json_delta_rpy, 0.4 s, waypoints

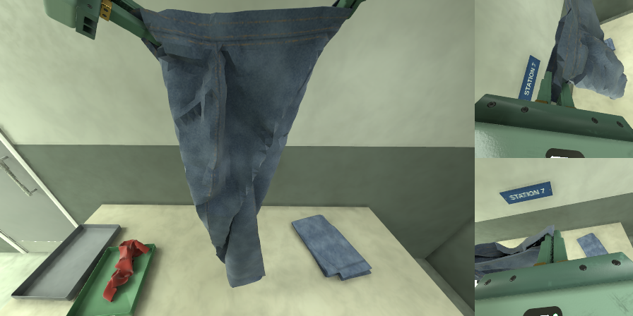R 454 -180 1894, 80 0 -60, 3 -100 3, 2. L 456 145 1863, 56 -68 -47, -65 -1 -76, 10. Base. Head 0 31. Camera 101 0 1819, 85 0 -52, 0 -100 0

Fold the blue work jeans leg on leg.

{"right": {"position": {"x": 2.4, "y": -1.7, "z": -12.0}, "rotation": {"roll": -1.6, "pitch": 2.1, "yaw": 2.4}, "grip": 0.04}, "left": {"position": {"x": 0.2, "y": -8.3, "z": -52.8}, "rotation": {"roll": -2.4, "pitch": 5.9, "yaw": -1.8}, "grip": 0.05}, "base": {"forward": 0.0, "left": 0.2, "turn_left": 0.0}, "head": {"pan": -0.1, "tilt": 0.0}}
